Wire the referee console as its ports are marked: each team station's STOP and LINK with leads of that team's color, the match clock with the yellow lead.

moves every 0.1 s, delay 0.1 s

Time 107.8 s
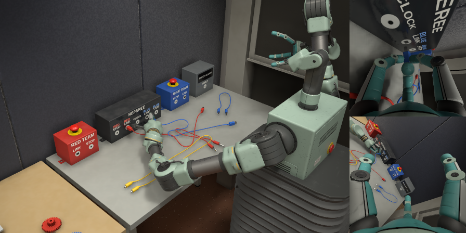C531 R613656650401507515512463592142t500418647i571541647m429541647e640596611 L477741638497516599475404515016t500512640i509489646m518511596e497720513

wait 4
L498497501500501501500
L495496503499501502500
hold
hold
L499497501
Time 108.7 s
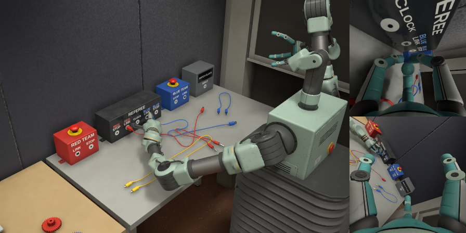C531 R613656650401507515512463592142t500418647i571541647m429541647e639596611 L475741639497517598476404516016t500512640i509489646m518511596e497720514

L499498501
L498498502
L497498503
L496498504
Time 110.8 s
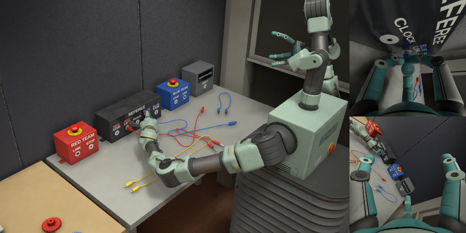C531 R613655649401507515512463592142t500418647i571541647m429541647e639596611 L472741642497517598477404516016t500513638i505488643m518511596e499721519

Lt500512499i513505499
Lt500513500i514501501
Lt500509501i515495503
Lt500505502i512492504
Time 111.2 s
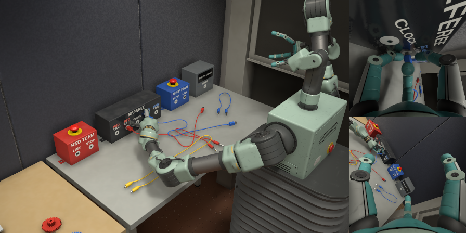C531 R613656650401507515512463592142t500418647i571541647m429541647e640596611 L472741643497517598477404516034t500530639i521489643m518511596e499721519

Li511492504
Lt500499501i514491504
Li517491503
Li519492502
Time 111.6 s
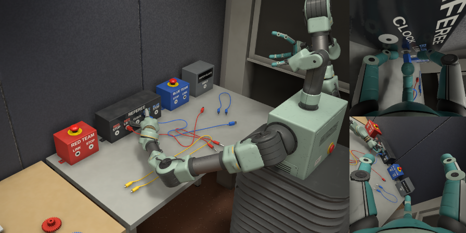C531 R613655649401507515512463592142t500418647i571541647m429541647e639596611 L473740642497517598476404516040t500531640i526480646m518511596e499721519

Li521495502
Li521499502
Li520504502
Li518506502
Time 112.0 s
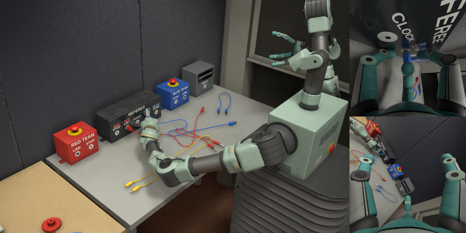C531 R613655649401507515512463592142t500418647i571541647m429541647e639596611 L473740642498517598476404516043t500531640i530479646m518511596e499721519

L496498499i516508502
L496497494i514509502
L496495488i513509502
L497493482i513509502
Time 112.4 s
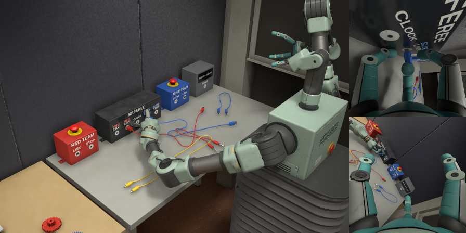C531 R613656650401507515512463592142t500418647i571541647m429541647e639596611 L473741641498518598476404517041t500531640i530484647m518511596e498721517

L498492479i511506501
L499493478i507500501
L500494479i499493499
L502496484i492491498
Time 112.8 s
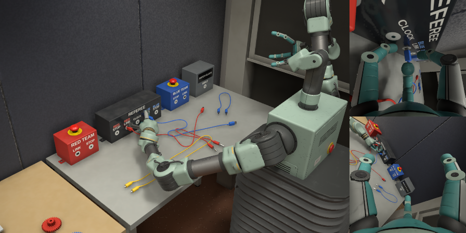C531 R613656650401507515512463592142t500418647i571541647m429541647e639596611 L472739635497517598476404516045t500531640i538487648m518511596e497719511

Li492495499
L502498495i495499499
hold
Li499501500
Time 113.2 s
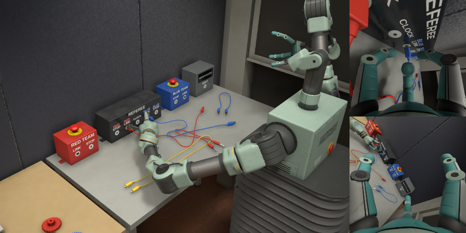C531 R613656650401507515512463592142t500418647i571541647m429541647e639596611 L472739633497517598477404516042t500531640i530482646m518511596e496719508

Lt500499499i499501500
Lt500509500m499499509
Lt500499499m495497513
Lm493496515
Lm492495514
Lt500498500m491495514
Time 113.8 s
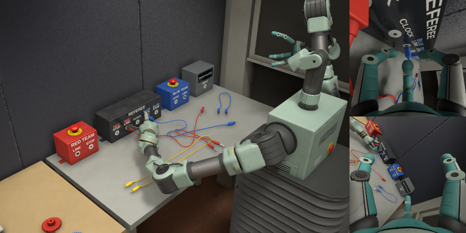C531 R613656650401507515512463592142t500418647i571541647m429541647e640596611 L472739633497517598477404516038t500531639i529483646m513508609e496719508

Lm490494513
Lm489494513
Lm488493512
Lm487493511
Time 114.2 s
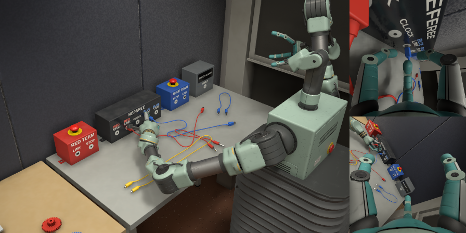C531 R613656650401507515512463592142t500418647i571541647m429541647e640596611 L472739633497517598477404516028t500530640i529483646m502501625e496719508

Lm486492510
Lm486492509
Lm485491508
Lm487493507
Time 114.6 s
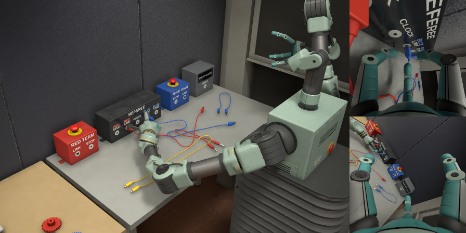C531 R613656650401507515512463592142t500418647i571541647m429541647e640596611 L472739633497517598477404516037t500529640i529483646m486492637e496719508

Lt500503502m490494505
Lt500508506m493496505
Lt500501506i491505500m506503502
Lt500492505i490506500m506504502
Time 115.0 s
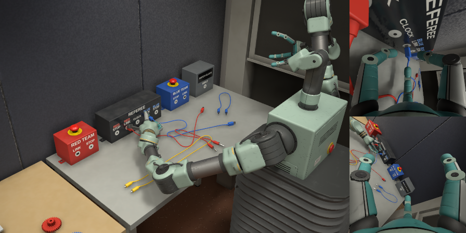C531 R613656650401507515512463592142t500418647i571541647m429541647e639596611 L472739633497517598477404516050t500534644i529483646m474485644e496719508

Lt500483499i492505500m505503502
Lt500474490
Lt500471483
Lt500475483
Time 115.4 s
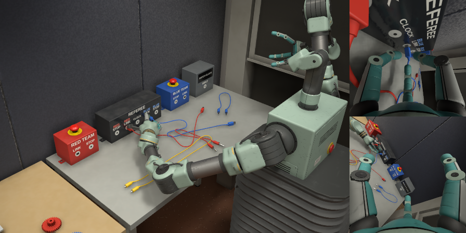C531 R613656650401507515512463592142t500418647i571541647m429541647e639596611 L472739633497517598477404516024t500512641i520488647m480488647e496719508

Lt500480485
Lt500484487
Lt500485488
Lt500486486
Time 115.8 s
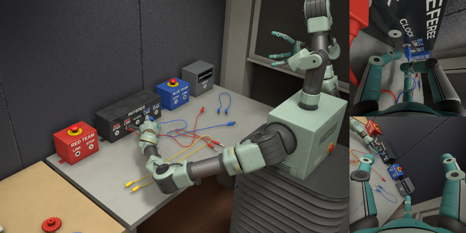C531 R613656650401507515512463592142t500418647i571541647m429541647e639596611 L472739633497517598477404516025t500486621i520489646m480488647e496719508

Lt500488483
Lt500493488
hold
Lt500500496
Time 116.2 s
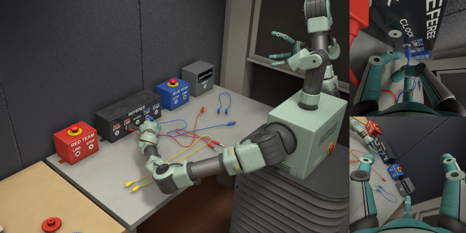C531 R613656650401507515512463592142t500418647i571541647m429541647e639596611 L472739633497517598477404516034t500472604i520489646m480488647e496719508

Lt500500496
L501497500499500500500t500500496
L502494501497498500500
L504490502494496499500
L505487502492495499500
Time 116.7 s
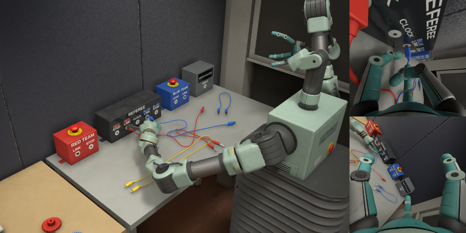C531 R613656650401507515512463592142t500418647i571541647m429541647e639596611 L473738633496519598476404517034t500472599i520489646m480488647e494715508

L506486502491494498500
L504487501490493498500t500500501
L502488500489492497500
L501489499488492498500t500500502
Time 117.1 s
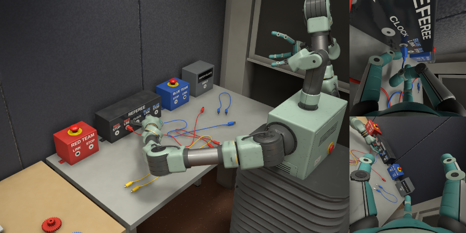C531 R613656650401507515512463592142t500418647i571541647m429541647e640596611 L474735634491527596473407524034t500472600i520489646m480488647e489692513

L502490499488492498500t500500502
L502489499488492498500
L503490501486491498500t500500501
L503492502484489497500
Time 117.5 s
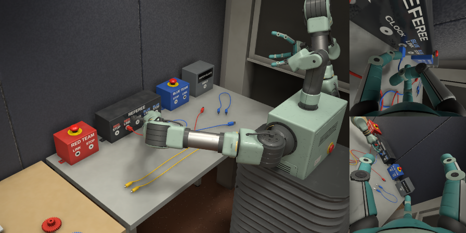C531 R613656650401507515512463592142t500418647i571541647m429541647e640596611 L475733634485539591468411533034t500472602i520489646m480488647e491671521

L504493502483488497500
L503493502483487497500e530445545
L502494502484488498500e527459536
L503495502485489498500e522473529
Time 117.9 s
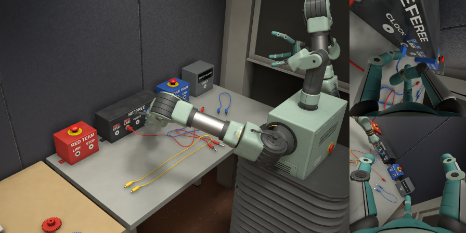C531 R613656650401507515512463592142t500418647i571541647m429541647e640596611 L475731635476554581461419543034t500472602i520489646m480488647e499653534

L503497502486490498500e519481525
L504497502486491497500e517486523
L505497502486491497500e517488523
L506496502486491496500e519488524
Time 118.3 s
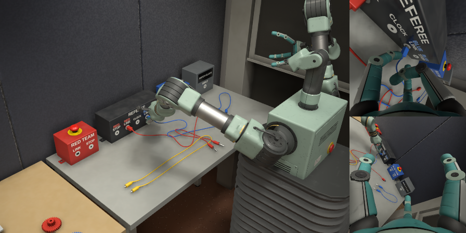C531 R613656650401507515512463592142t500418647i571541647m429541647e640596611 L475731636469565569455426550034t500472602i520489646m480488647e503648540

L506496502485490496500e521489527
L507495503484489496500e520493526
L507494503484489497500e516500525
L507497504482488496500e511512524
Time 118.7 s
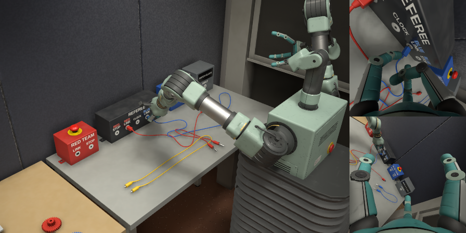C531 R613656650401507515512463592142t500418647i571541647m429541647e640596611 L476730637465576555447436555034t500472602i520489646m480488647e509645548

L506500505481488495500e509521526
L504506505485490496500e505526523
L502512504e501527517
L499517503e496528510
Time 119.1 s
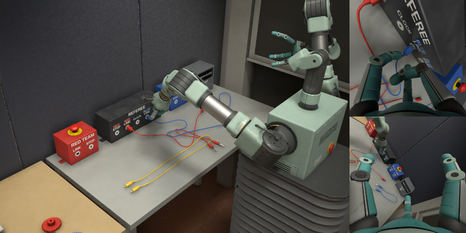C531 R613656650401507515512463592142t500418647i571541647m429541647e640596611 L478730638463585536438448559034t500472602i520489646m480488647e511651554

L496520503499499499500e493530505
L495518502e492529504
L496515502e493526502
L497509501
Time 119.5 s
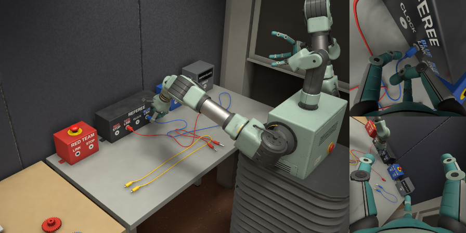C531 R613656650401507515512463592142t500418647i571541647m429541647e640596611 L477736639463587534437450559034t500472602i520489646m480488647e509658555

L499505500
hold
hold
hold
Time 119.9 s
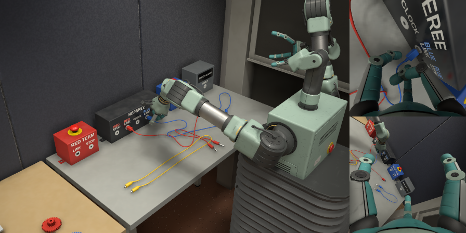C531 R613656650401507515512463592142t500418647i571541647m429541647e640596611 L476739640463587534436450559034t500472602i520489646m480488647e509660555

hold
hold
hold
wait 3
Li492504501m508504501
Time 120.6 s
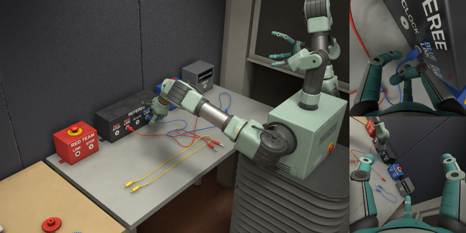C531 R613656650401507515512463592142t500418647i571541647m429541647e640596611 L476739640463587534436450559034t500472602i520489646m480488647e509660555

hold
Li492504501m508504501
Li491505499m509505499
hold
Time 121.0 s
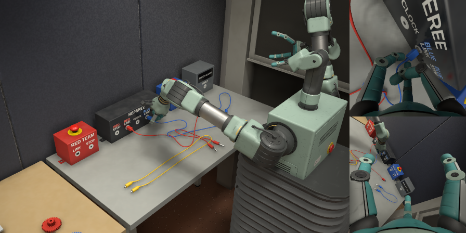C531 R613656650401507515512463592142t500418647i571541647m429541647e640596611 L476739640463587534436450559021t500472602i511493648m488493648e509660555

hold
Li495503498m505503498
Li493504497m508505496
Li491505496m510506495
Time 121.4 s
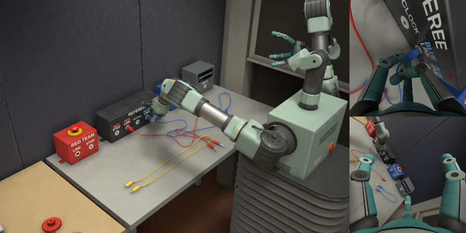C531 R613656650401507515512463592142t500418647i571541647m429541647e640596611 L476739640463587534436450559017t500472602i509495648m491495648e509660555

Lt500500499i490506494m512506493
Li488506493m513506492
Li487505492m515505491
hold
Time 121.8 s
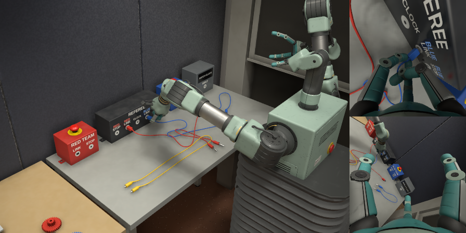C531 R613656650401507515512463592142t500418647i571541647m429541647e640596611 L476739640463587534436450559015t500472601i509497647m491497647e509660555

hold
L497497501
L495497503e499511503
L493496504e498514503
L491496505e498516503
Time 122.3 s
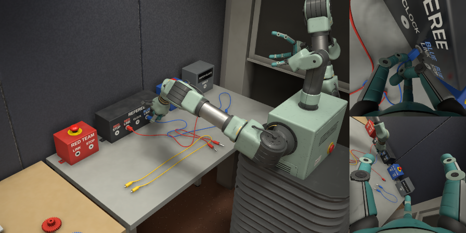C531 R613656650401507515512463592142t500418647i571541647m429541647e639596611 L476739640464587534436450559016t500472601i509496647m492496647e508662555

L489497506t500500499i496501499m502501499
L488497507i495504499m503504499
L488497508t500500501i493508498m504508498
L488497508i492515495m507514495
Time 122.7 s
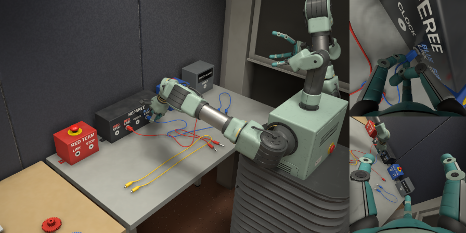C531 R614656649401507515512463592142t500418647i571541647m429541647e639596611 L474738641464587533436451559022t500472600i509489649m490489649e508665556

L489497507t500500502i492520493m508517494
L488496508i490522490
L486496510
L484496511
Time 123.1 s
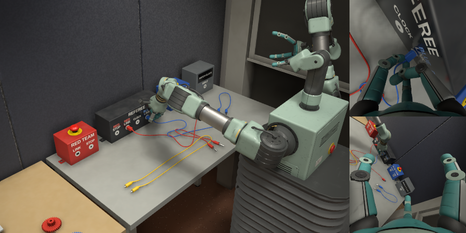C531 R614655649401507515512463592142t500418647i571541647m429541647e639596611 L473738642465588533436452560022t500472602i509489649m491489649e509667558

L484496511
hold
hold
hold
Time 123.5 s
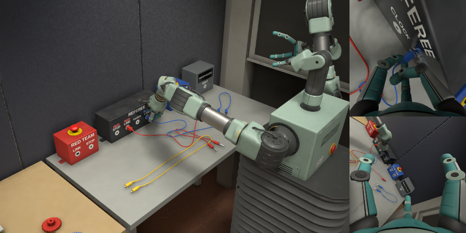C531 R614655649401507515512463592142t500418647i571541647m429541647e639596611 L473738643465588532436453560026t500472603i510485650m491485649e510669559

hold
L489498505
L492499502
L495500500
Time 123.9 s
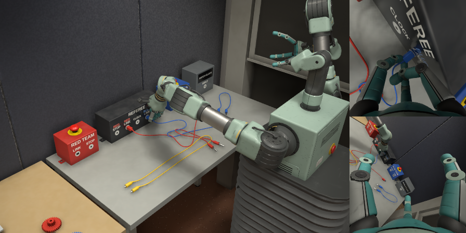C531 R614655649401507515512463592142t500418647i571541647m429541647e639596611 L473738643465588532436453560026t500472602i510485650m491485650e509668558

L498500498
L500500496e493498491
L501499495e493498491
L500498496e494500492
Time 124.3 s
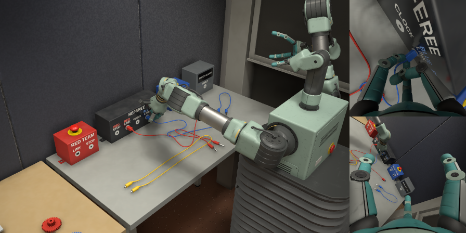C531 R613656650401507515512463592142t500418647i571541647m429541647e639596612 L474739641465588533436452560018t500472603i509494649m491494649e507667556

hold
hold
Li489513492m508509495
Lt500500498
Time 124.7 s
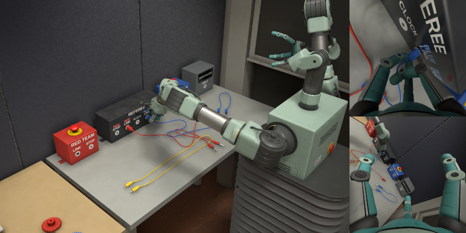C531 R613656650401507515512463592142t500418647i571541647m429541647e639596611 L475739641464587533436451559016t500472603i509498648m490498648e506666554

Lm509508495
Li504499499m494497500
Li508495500m492495500
hold
L499497500t500500501i509497499m491498499
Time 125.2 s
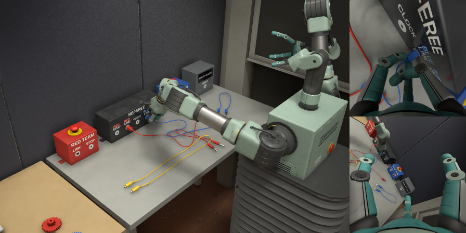C531 R613656650401507515512463592142t500418647i571541647m429541647e639596611 L474738641463587534436450559025t500472601i514495648m484494648e507666554

Li509496500m491498498
Lt500500501i505496500m495497499
Lt500500501i502496500m500497500
Li499497500m503497500
